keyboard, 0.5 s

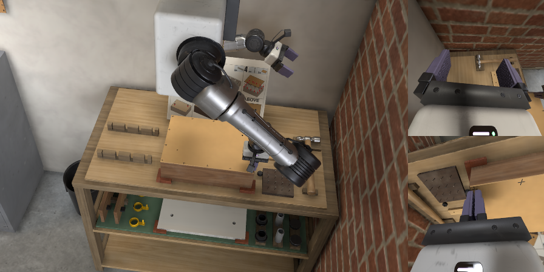R 254 1270 1060, 0 100 0, -99 0 11, 2. L 399 1044 1390, 86 44 -24, -30 6 -95, 94. Base. Camera 1416, 4 73 69, 100 -5 0

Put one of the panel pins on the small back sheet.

R> f7 x2
